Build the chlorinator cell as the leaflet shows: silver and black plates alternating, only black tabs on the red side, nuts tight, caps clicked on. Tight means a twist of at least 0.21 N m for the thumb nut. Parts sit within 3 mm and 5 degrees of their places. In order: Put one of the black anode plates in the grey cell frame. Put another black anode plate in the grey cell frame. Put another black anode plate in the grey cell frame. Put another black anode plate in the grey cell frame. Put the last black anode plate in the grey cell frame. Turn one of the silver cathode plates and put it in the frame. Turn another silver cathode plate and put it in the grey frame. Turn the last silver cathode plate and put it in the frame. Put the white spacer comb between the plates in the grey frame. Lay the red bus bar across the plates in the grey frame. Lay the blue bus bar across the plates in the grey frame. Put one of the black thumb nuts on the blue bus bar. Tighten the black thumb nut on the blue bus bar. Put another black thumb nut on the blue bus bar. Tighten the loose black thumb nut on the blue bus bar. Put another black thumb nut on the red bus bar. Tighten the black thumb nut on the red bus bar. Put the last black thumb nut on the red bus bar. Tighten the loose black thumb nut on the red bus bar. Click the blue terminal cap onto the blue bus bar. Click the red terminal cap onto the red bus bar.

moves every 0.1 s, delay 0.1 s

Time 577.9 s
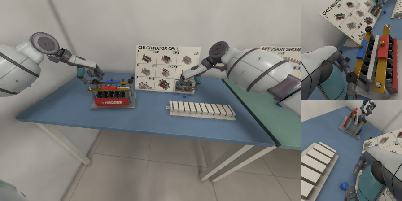C540 R556586380501600500402500517019t525531633i525586635m509554593e620547277 L414573382500600501425501433009t524462632i526421635m509446580e336560277

Lm500498498
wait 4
L500499500500500500500
hold
hold
hold
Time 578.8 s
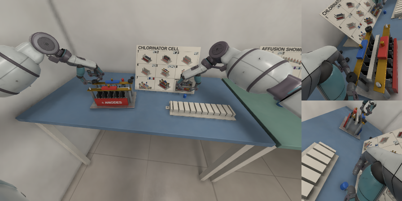C540 R556586380501600500402500517019t525531633i525586635m509554593e620547277 L414573382500600501425501434010t524463632i526421635m509444578e336560277

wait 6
L500500499500502500500
L500500500500507500500
L501500500499510500500
L501499499499511500500
